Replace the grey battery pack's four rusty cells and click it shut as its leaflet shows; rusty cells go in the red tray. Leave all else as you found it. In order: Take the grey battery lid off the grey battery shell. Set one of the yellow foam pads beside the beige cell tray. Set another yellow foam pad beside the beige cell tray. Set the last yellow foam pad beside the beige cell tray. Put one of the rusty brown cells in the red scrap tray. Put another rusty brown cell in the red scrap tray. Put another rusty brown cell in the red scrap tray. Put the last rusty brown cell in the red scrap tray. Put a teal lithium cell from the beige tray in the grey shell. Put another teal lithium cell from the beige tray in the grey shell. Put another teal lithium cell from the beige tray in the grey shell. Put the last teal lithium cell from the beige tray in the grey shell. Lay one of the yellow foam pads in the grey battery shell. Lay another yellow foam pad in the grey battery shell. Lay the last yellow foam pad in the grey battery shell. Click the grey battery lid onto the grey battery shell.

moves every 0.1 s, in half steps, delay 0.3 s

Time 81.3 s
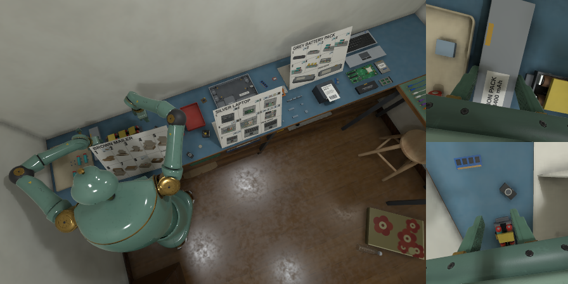C572 R393806385497600497534499406044e453731353 L302835354489597523592502538059e269750291

hold
L501502498498502499514
L501502498498502499508
hold
hold
hold
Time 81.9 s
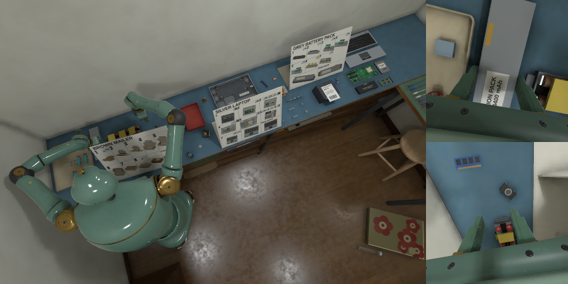C572 R393806385497600497534499406044e453731353 L302835354489597523593502537067e268751291

hold
L501488496
L503474493
L506468491497502501500
L507468494496508500500
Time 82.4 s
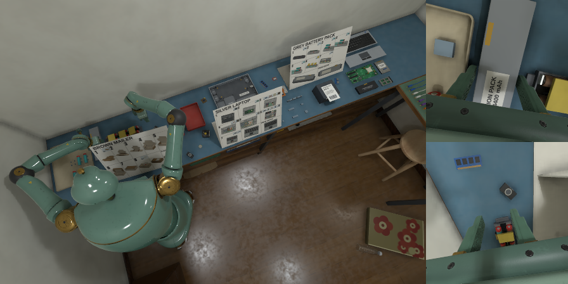C572 R393806386497600497534499406044e453731353 L302834354489597523593502537067e268750291

L510470497492520499500
L512472503487528499500
L515476506486532499500
L519478507486532499500
L517480507486532499500
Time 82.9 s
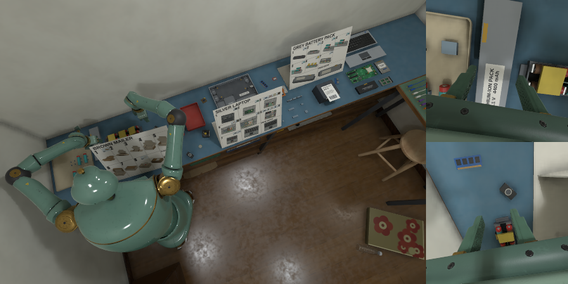C572 R393806385497600497534499406044e453731353 L304826353492598518597504524067e269746290

L516480508486532499500
L516482508486532499500
L514484508486532499500
L515486506486534499500
L516490504487532499500
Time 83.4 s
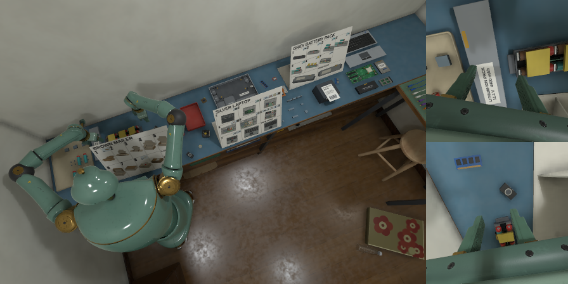C572 R393806385497600497534499406044e453731353 L308820356497600504599503489067e273746294

L519494507493532502500
L520496508497534501503
L520498508500536500500
L519500507500536500495
L519502505502536501500
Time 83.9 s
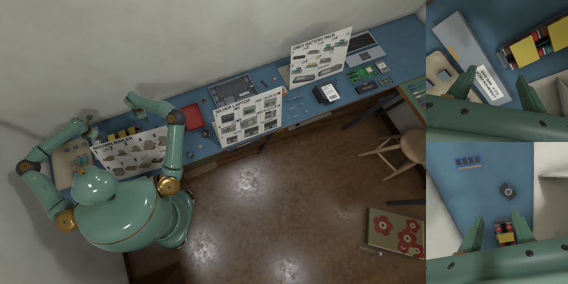C572 R393806385497600497534499406044e453731353 L313818359497600497590501457070e277748300

L521506506502534501494
L521506506500534500500
L523506507500536500500
L523506507500536500500e515508512
L523506507500534500500
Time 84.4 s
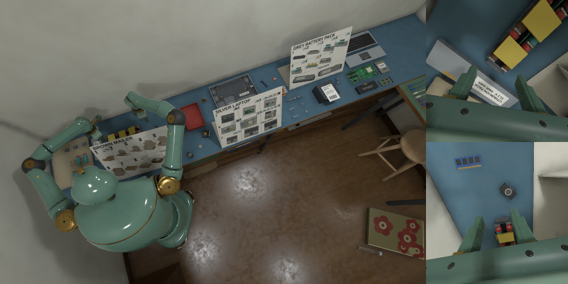C572 R393806385497600497534499406044e453731353 L318819362496600498573502431064e280752303

L523508507500534500500
L519510505500534500503
L516506504502528501500
L512502503502520501500
L506500500500510500496
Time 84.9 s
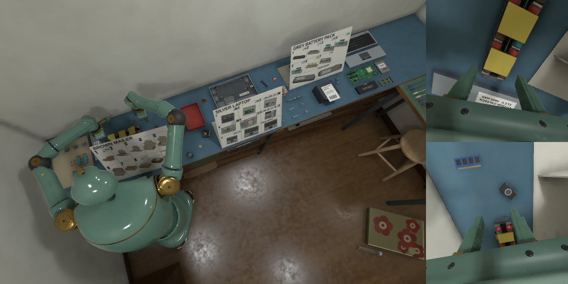C572 R393806386497600497534499406044e453731353 L324822365496600499543501410067e284755306

hold
L500498500
hold
hold
hold
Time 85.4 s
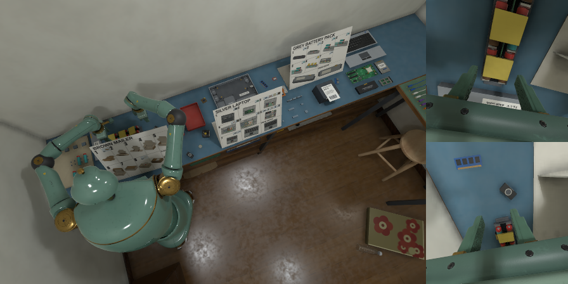C572 R393806385497600497534499406044e453731353 L325822365495600500537502407063e285756307

L501504498
L501512498
L501520498
L501524498501500498497
L501524498
L499524497
L499520497
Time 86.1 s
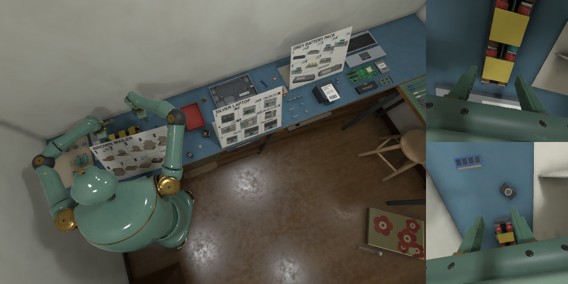C572 R393806385497600497534499406044e453731353 L326826365496600500537501407060e285759307

L499514497
hold
L500502500499500502503
hold
L501498498502500501496
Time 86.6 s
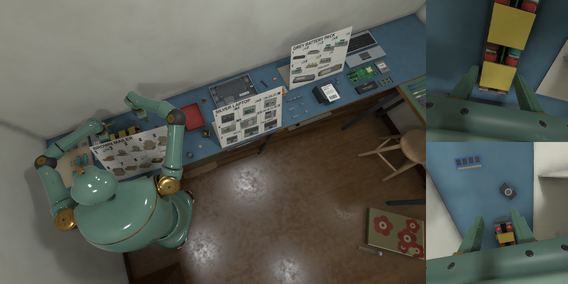C572 R393806385497600497534499406044e453731353 L325831365496600500537501407060e285762307

hold
L499498497500500500496
hold
L500500500500500500496
hold
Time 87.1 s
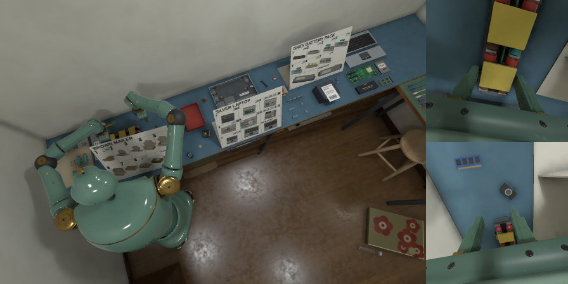C572 R393806385497600497534499406044e453730353 L325831365495600501537502407055e285762307

L501498498500500500496
hold
hold
hold
L500500500500500500496
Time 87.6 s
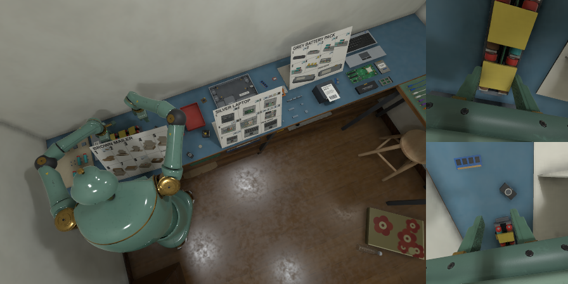C572 R393806385497600497534499406044e453731353 L325831365495600500537502407050e285762307

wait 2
L503492499
L503486499
L502484501
L500484500
L500490500
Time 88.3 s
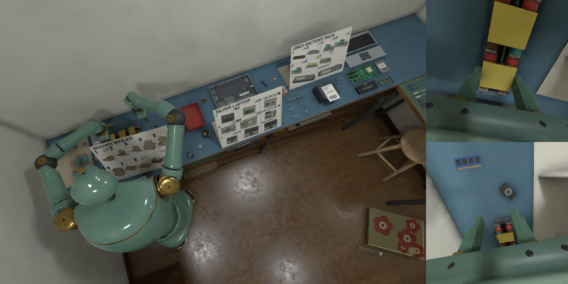C572 R393806385497600497534499406044e453731353 L325830365495600500537502407050e285761307

hold
hold
Le502492501
Le507470503
Le514452503
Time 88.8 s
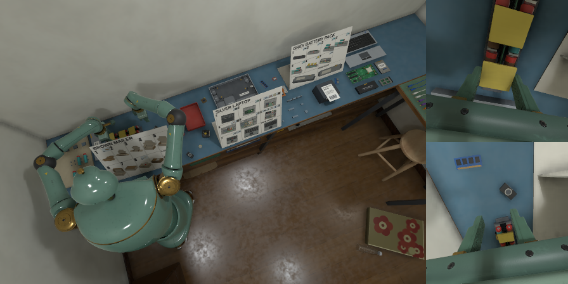C572 R393806385497600497534499406044e453731353 L325828365495600500537502407050e285760307

Le520446504
Le526444504
Le529446503
Le533452504
Le531460504
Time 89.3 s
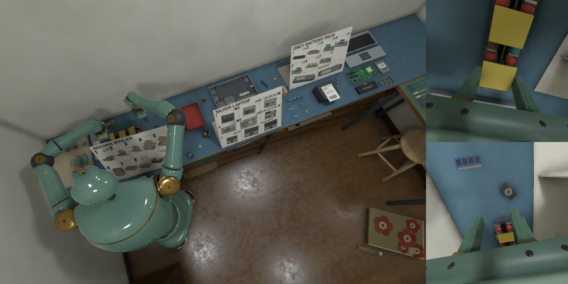C572 R393806385497600497534499406044e453731353 L325828365495600500537502407050e290748308

hold
hold
hold
L501498498
hold
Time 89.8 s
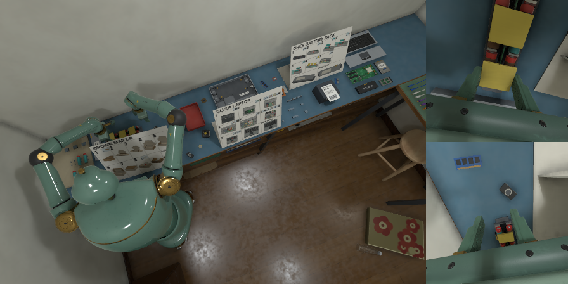C572 R393806386497600497534499406044e453731353 L325828365495600500537502407050e295740309

L496492499
L488484497e482502491
L470482490e462512483
L445490482e441522470
L432496482e436528466
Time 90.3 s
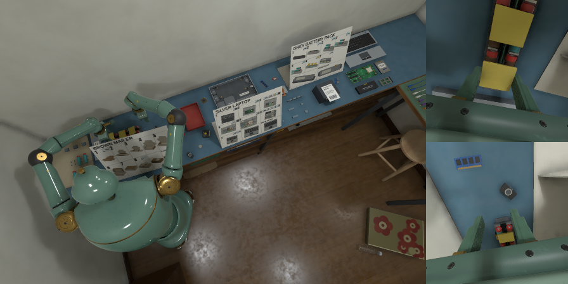C572 R393806385497600497534499406044e453731353 L323826365496600500537502407050e294740308

L429502485
L432500488
L432496486
L434496482
L433496484
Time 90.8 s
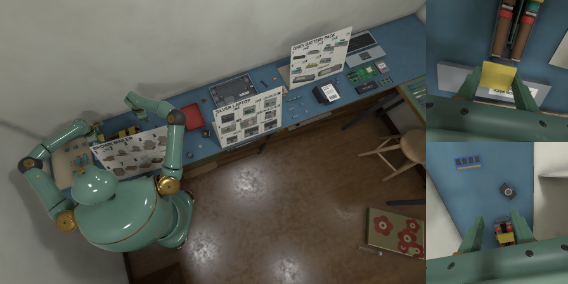C572 R393806386497600497534499406044e453731353 L305825361496600500537502407050e278745300

L432498486
L430500485
L437508486
L449518488e485512483
L462526492e490512492
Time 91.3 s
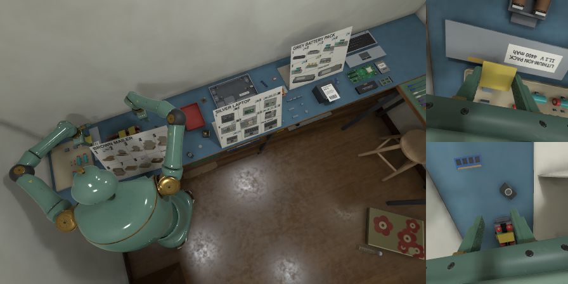C572 R393806385497600497534499406044e453731353 L287825358496600500537502407050e269748291

L478528496
L488522497
hold
hold
hold
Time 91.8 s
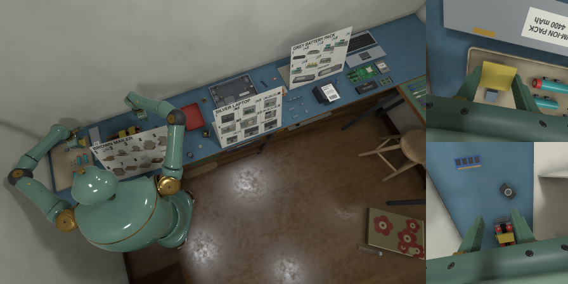C572 R393806386497600497534499406044e453731353 L278831357496600500537502407050e266752289

L503500499
L503504499
L503506499
L503508499
L503508499
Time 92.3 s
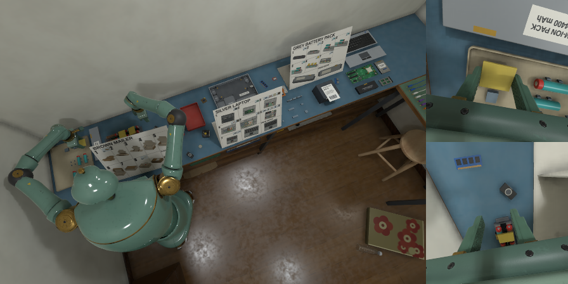C572 R393806385497600497534499406044e453731353 L278832356495600500537502407050e266752289

L500508500
L500506500500500500514
L500504500500500500511
hold
hold
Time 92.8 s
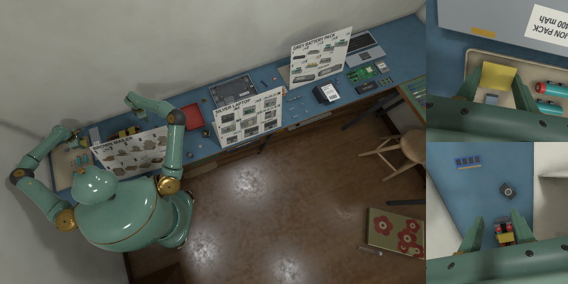C572 R393806385497600497534499406044e453731353 L278834356496600500537502407064e266754290

hold
L501498498
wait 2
L501482498
L499464497
L503460497
L512462498
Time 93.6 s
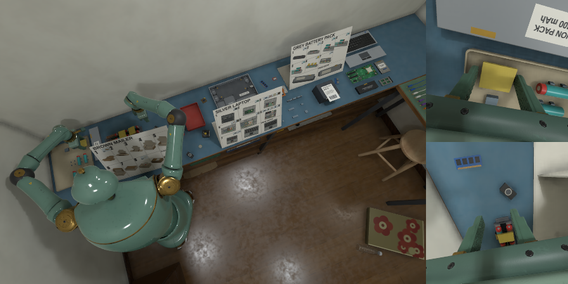C572 R393806385497600497534499406044e453731353 L278832356496600500537502407061e266753289

L518464498
L522468498
L513480499
L504492500
hold
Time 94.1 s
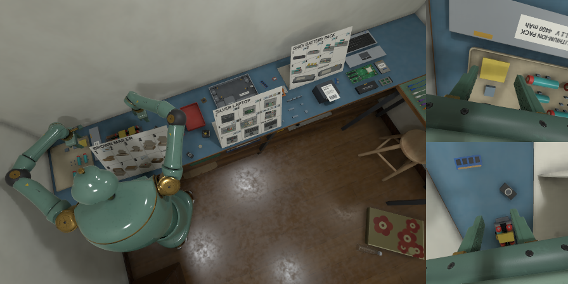C572 R393806385497600497534499406044e453731353 L282823356495600500537502407061e267748288

hold
B500496500
B500484500
B500470501
B500462501
B500463501
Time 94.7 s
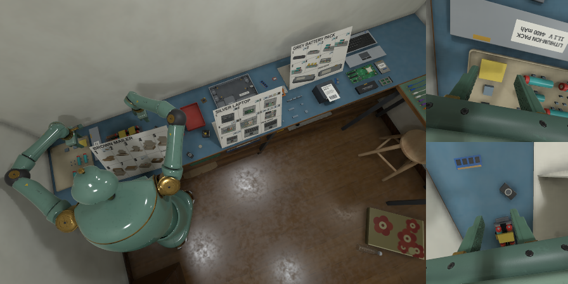C572 R393806386497600497534499406044e456731355 L283822356496600500537502407061e270747289

B500471501
B500484501
hold
hold
hold
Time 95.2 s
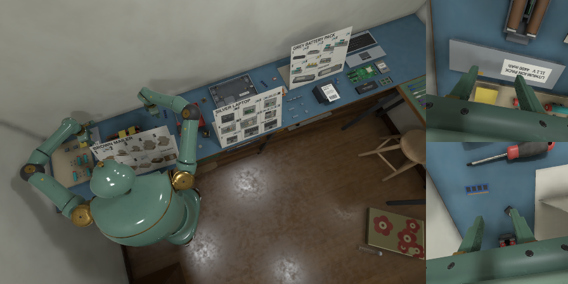C572 R411806392496600497534499406044e471731360 L300822362495600500538502407061e285747294

hold
hold
hold
L514500503
L531500508
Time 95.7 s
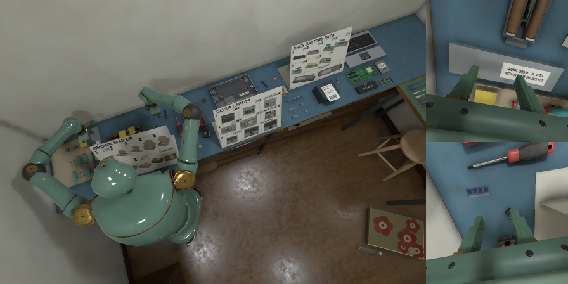C572 R411806392497600497534499406044e471731360 L300822362495600500538502407061e285747294

L547498512
L555498513
L561500514
L564502513
L564500513
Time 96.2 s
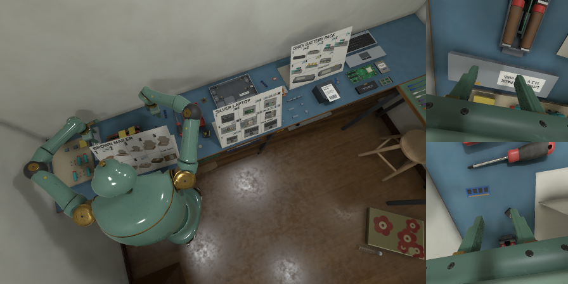C572 R410806392497600497534499406044e471731360 L308822365495600500538502407061e289747299

L564500513500502500504e535490531
L564500513
L563498514
L562498512501500498497
L559500509
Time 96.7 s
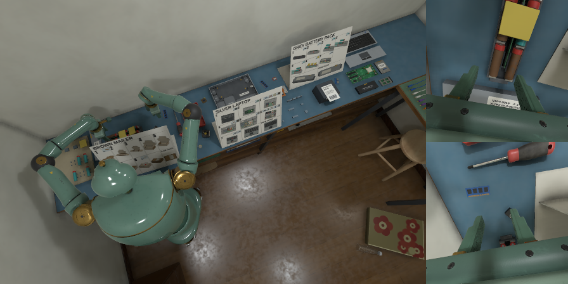C572 R410806392497600497534499406044e471731360 L327823368495600500537502407065e298745307

L549500507
L535498505
L518498503
hold
hold
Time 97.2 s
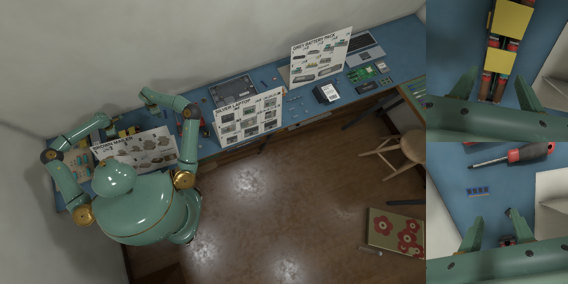C572 R410806392497600497534499406044e471731360 L341823371496600500537501407062e306745313

hold
L502508501
L502518501502500501503
L502522501
L503524499500500500496
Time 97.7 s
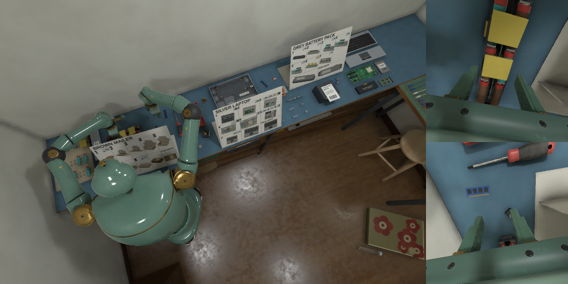C572 R410806392497600497534499406044e471731360 L342824371496600500537501407062e306745313

L503524499500500500496
L503520499500500500497e507506505
L503510499
L501502498
hold
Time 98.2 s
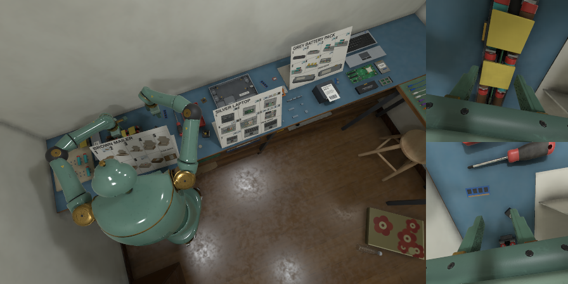C572 R410806392497600497534499406044e471731360 L343830371496600500537502407058e307749315

L500498500500500500496
hold
L501498498500500500496
hold
L500500500500500500496
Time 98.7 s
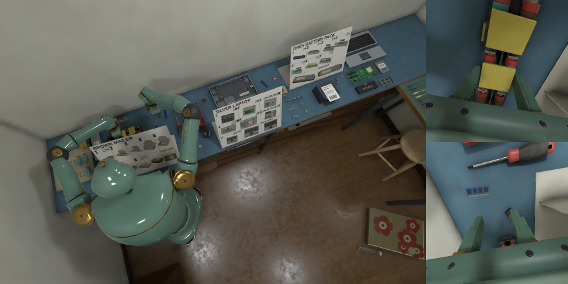C572 R410806392497600497534499406044e471731360 L343831371496600500537502407054e308749315

hold
hold
hold
hold
hold
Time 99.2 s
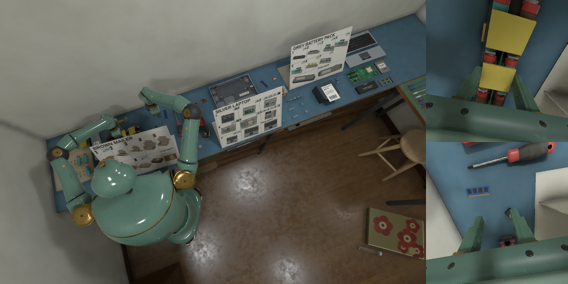C572 R410806392497600497534499406044e471731360 L343831371496600500537502407050e308749315

hold
L503500499
hold
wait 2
L498486499
L491474496
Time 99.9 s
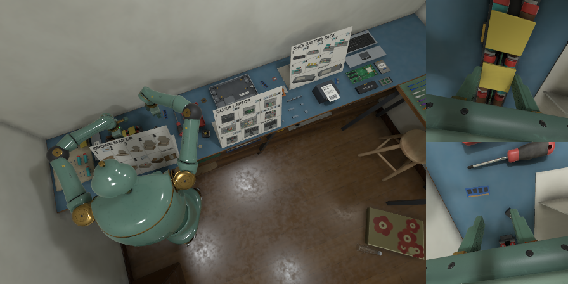C572 R410806392497600497534499406044e471731360 L343831371496600500537502407050e308749315

L471470486
L451472478
L436480477
L432490477
L429494478
